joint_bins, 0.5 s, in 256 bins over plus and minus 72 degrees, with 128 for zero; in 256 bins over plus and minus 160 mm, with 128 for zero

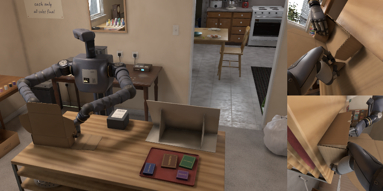R joints 70 51 -81 101 68 -26 -50, 635 -144 36, 75 0 -66, 3 100 4, 24, tips 15 32 124, 21 73 126, 4 70 126, -13 65 123, -27 63 109. L joints 82 31 -85 71 107 -53 -69, 658 88 35, 35 -2 -94, 6 100 0, 0, tips 18 -38 105, 19 -51 108, 7 -46 62, -10 -43 56, -22 -42 51. Torso joints 651. Base. Camera 1845 807 945, -88 -20 -43, -21 98 -3

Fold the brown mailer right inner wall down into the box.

126 128 127 127 128 130 127 16 129 139 125 128 124 127 128 127 127 129 129 127 128 133 128 128 128 128 127 128 128 128 1 128 128 128 128 128 128 128 128 128 128 128 128 128 128 128 128 128 128 128
